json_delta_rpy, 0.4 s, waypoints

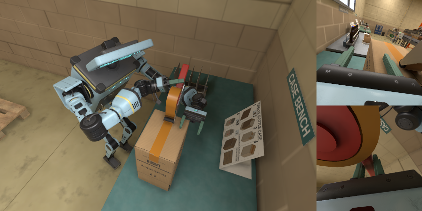R 567 72 500, 79 57 24, -15 56 -81, 22. L 708 -50 354, 25 -97 -2, -97 -25 1, 80. Base. Camera 881 -594 1070, -39 58 -72, 81 59 4

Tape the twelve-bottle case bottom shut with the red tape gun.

{"right": {"position": {"x": -12.0, "y": 48.7, "z": -11.1}, "rotation": {"roll": -2.3, "pitch": -0.4, "yaw": 0.4}, "grip": 0.00}, "left": {"position": {"x": 1.4, "y": 0.1, "z": -10.9}, "rotation": {"roll": 1.5, "pitch": -0.4, "yaw": 0.1}}, "base": {"forward": 0.1, "left": 0.2, "turn_left": 0.0}}
